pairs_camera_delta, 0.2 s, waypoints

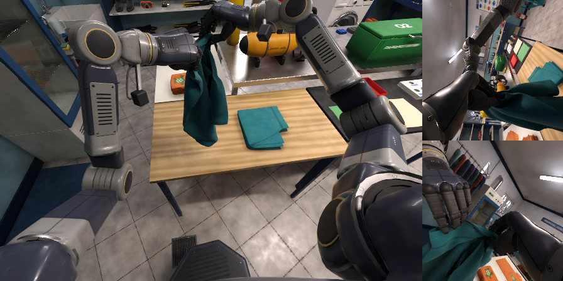R -13 -299 512, -59 26 77, -71 -62 -33, 0, tips 19 42 123, 24 59 127, 4 56 125, -13 50 122, -28 51 109. L -51 -205 478, 18 -11 98, -94 27 20, 0, tips 15 -40 126, 21 -52 126, 3 -50 126, -12 -48 122, -28 -49 109. Base. Camera 1603, -1 -60 -80

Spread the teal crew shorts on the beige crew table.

R: position x=-4 y=+4 z=+7 rotation rx=+0.0 ry=-2.7 rz=-3.6 grip=-1 thumb thumb_x=+0 thumb_y=+26 thumb_z=-13 index index_x=-4 index_y=-20 index_z=-8 middle middle_x=+1 middle_y=-9 middle_z=-4 ring ring_x=+0 ring_y=+0 ring_z=-1 little little_x=+0 little_y=+0 little_z=+0 | L: position x=-7 y=-1 z=-4 rotation rx=-5.9 ry=+3.6 rz=-0.1 thumb thumb_x=+4 thumb_y=-36 thumb_z=-17 index index_x=-3 index_y=+20 index_z=-10 middle middle_x=+2 middle_y=+8 middle_z=-4 ring ring_x=+0 ring_y=+1 ring_z=-1 little little_x=+0 little_y=-1 little_z=+0 | base forward=+0 left=+0 turn_left=+0.0
